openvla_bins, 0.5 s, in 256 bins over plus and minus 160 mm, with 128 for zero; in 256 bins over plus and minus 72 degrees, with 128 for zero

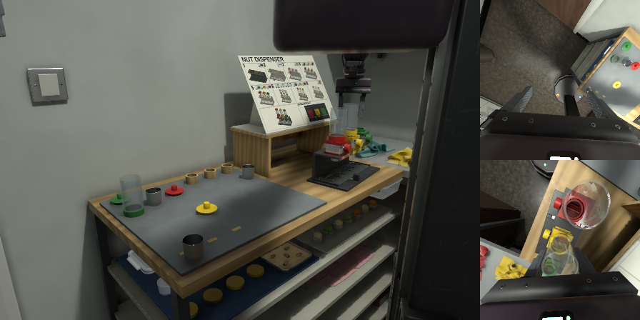R 381 -159 1121, 1 96 29, -96 -7 26, 55. L -365 -170 405, 1 96 29, 34 -28 90, 110. Base. Camera 411, -1 -96 -30

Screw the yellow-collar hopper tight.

128 127 128 128 166 139 117 128 128 128 128 128 128 255 128 128 128
